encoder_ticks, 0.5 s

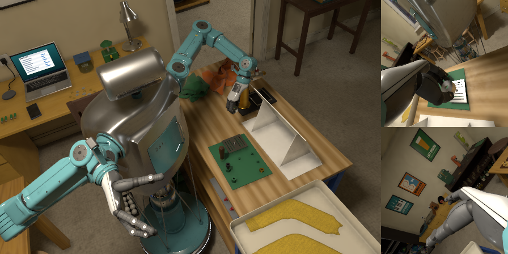R joints 31 103 25 137 -114 77 -12, 408 -357 642, 93 37 0, 35 -89 -29, 96, tips 15 -12 123, 21 106 124, 4 106 125. L joints 72 105 -82 121 124 -71 -91, 246 394 200, 2 4 -100, 12 99 4, 26, tips 15 -28 124, 24 -69 125, 5 -68 125. Torso joints 371. Base. Camera 695 -556 1223, -42 54 -73, 85 51 -11
2402,3217,2327,3610,746,2922,1912,96,15,-12,123,21,106,124,4,106,125,2867,3243,1109,3427,3455,1242,1008,26,15,-28,124,24,-69,125,5,-68,125,371,0,0,2048

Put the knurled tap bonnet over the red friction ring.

2401,3218,2328,3609,747,2922,1912,96,15,-12,123,21,106,124,4,106,125,2898,3437,1196,3334,3564,1250,1193,11,17,-50,117,22,-54,120,5,-57,121,371,0,0,2048
